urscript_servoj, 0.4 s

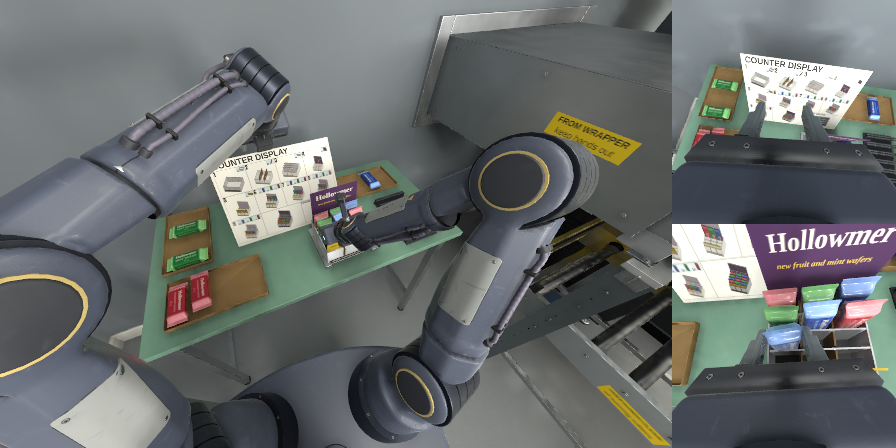R joints -14 22 -3 127 -131 17 120, 499 -132 981, 70 15 -70, 19 -98 -2, 49. L joints -52 30 -16 68 -44 68 55, 565 23 1268, 69 16 -71, 21 -98 -2, 52. Torso joints 522. Base. Camera 48 -22 1534, 63 -18 -75, -27 -96 0
servoj([-0.2490, 0.3753, -0.0560, 2.2144, -2.2789, 0.2955, 2.0958]) # right
rq_move(142) # right
servoj([-0.9130, 0.5189, -0.2760, 1.1830, -0.7743, 1.1850, 0.9540]) # left
rq_move(134) # left
set_torso([0.522])
set_base([0.000, 0.000, 0.0000])

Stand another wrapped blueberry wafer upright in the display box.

servoj([-0.2086, 0.3936, -0.0248, 2.2140, -2.3366, 0.3000, 2.1288]) # right
rq_move(164) # right
set_base([0.000, 0.000, 0.0002])
